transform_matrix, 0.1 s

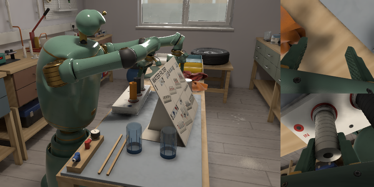R 400 164 132, -33 8 -94, -26 -97 1, 37. L 592 306 123, 0 0 -100, -87 -49 0, 68. Base. Camera 707 -1131 539, -22 91 -36, 97 23 0
right matrix: 0.906 -0.259 -0.334 0.400 -0.246 -0.966 0.081 0.164 -0.343 0.008 -0.939 0.132; gripper: 0.037
left matrix: 0.488 -0.873 -0.004 0.592 -0.873 -0.488 -0.001 0.306 -0.001 0.004 -1.000 0.123; gripper: 0.068
base: 0.000 0.000 0.000

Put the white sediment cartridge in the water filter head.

right matrix: 0.906 -0.259 -0.334 0.400 -0.246 -0.966 0.081 0.165 -0.343 0.008 -0.939 0.127; gripper: 0.027
